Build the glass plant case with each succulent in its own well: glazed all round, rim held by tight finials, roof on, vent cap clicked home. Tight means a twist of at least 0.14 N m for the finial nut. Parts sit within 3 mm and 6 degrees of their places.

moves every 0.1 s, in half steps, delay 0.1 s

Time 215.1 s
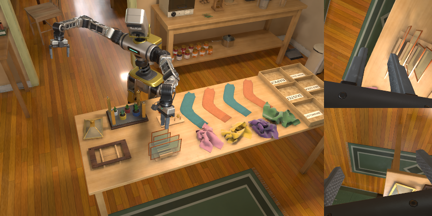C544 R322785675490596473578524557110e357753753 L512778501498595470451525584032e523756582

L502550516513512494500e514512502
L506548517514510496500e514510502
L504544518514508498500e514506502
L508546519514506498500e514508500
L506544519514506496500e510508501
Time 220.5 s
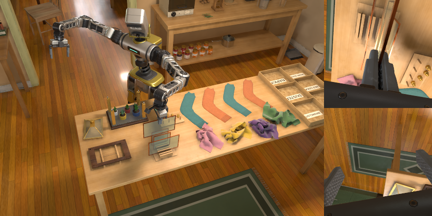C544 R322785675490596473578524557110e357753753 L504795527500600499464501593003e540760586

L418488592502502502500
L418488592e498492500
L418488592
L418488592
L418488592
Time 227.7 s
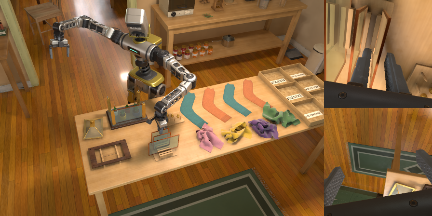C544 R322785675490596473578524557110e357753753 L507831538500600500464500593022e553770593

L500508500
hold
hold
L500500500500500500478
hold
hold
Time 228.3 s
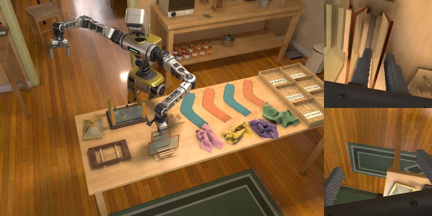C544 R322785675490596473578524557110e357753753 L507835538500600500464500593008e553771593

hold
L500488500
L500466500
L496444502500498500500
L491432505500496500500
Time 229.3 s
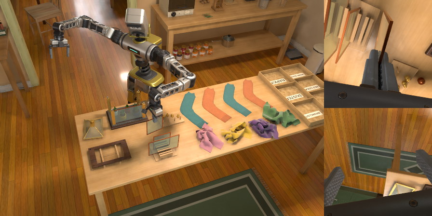C544 R322785675490596473578524557110e357753753 L497810544500600499447501585003e551766592

L425424547502460500500e457476479
L419434549500458500500
L411448554500454500500
L406464557500452500500
L402478559500450502500
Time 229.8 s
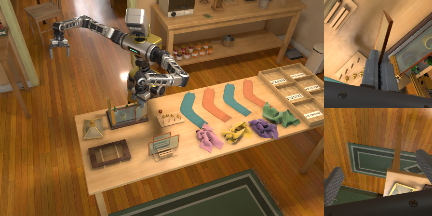C544 R322785675490596473578524557110e357753753 L475792558500600500419500559003e539760586

L402486559500448502500e432480483
L400492561502448502500e424478486
L400494561500448500500e416482489
L400494561500448500500e417482495
L400494561500448502500
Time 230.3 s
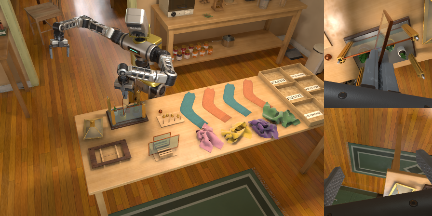C544 R322785675490596473578524557110e357753753 L449789574501600500401501516003e520755582

L400494559500448502500
L404498559500450502500
L408506557500452500500
L430520542500464500500
L464536522500480502500
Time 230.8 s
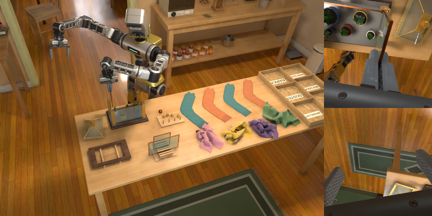C544 R322785675490596473578524557110e357753753 L423790589500600500404500471003e495751584

L492536505
L502520498
hold
hold
hold
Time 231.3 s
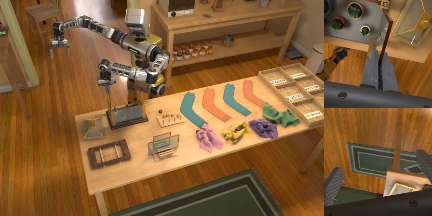C544 R322785675490596473578524557110e357753753 L421795590499600500406499466003e492754584

L502502500
L502506502500500498500
L500510502e500498500
L500510500e500496500
L500510500
L500512500
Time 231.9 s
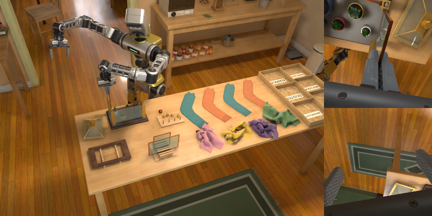C544 R322785675490596473578524557110e357753753 L421797590500600500406500466003e492754584

L500512500
hold
hold
hold
L500522500
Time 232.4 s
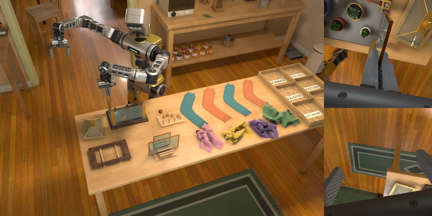C544 R322785675490596473578524557110e357753753 L421799590500600500406500466003e492755584

L500546500
L500564500
L500568500
L500572500
L500570500
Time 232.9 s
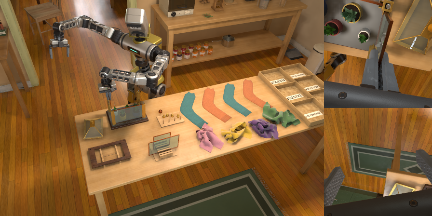C544 R322785675490596473578524557110e357753753 L421811590500600500406500466003e492761583

L500566500
L502560500e500520498
L500544500e498512500
L500528500
L500512502
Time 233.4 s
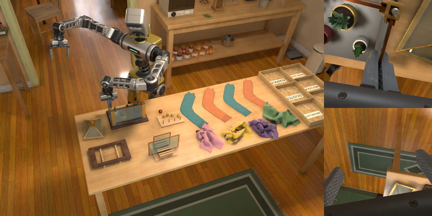C544 R322785675490596473578524557110e357753753 L421828590500600500406500466003e492768583

hold
L500500500
hold
L500502500500500500519
hold
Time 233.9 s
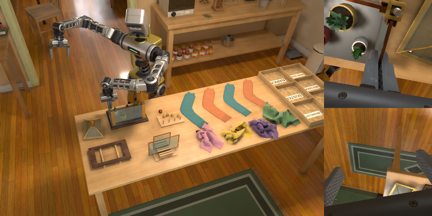C544 R322785675490596473578525557110e357753753 L421830590500600500406500466003e492769583

hold
hold
L500494500
L500472500
L502448498
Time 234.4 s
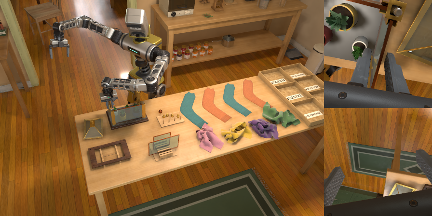C544 R322785675490596473578524557110e357753753 L421829591500600500406500466022e492769583

L513430490498506498500
L530426479496514498500
L558442459494526499500
L582462441490536497500
L595472431488542497500e596482493
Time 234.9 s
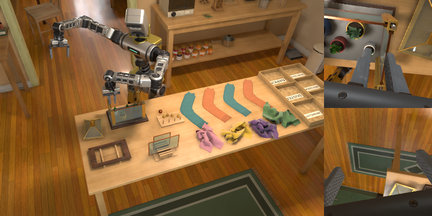C544 R322785675490596473578524557110e357753753 L430813584501600496402500479022e499762581

L595476431490544499500
L595478431490544499500
L595482431488544499500
L597488431488544501500
L597494431488546503500e600506527
